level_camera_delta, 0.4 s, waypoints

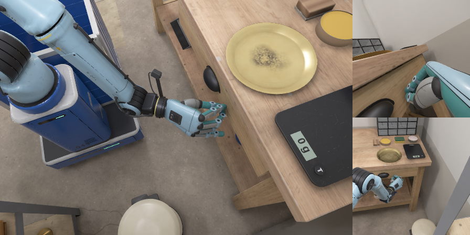R 94 624 299, 87 37 32, 44 -31 -84, 0, tips 16 46 147, 26 57 149, 5 60 149, -15 61 145, -34 107 130. Camera 1370, -6 91 40, 100 6 0

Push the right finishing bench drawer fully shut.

R515499505500500500500t501503499i501504501m500499499r499500500l500500500
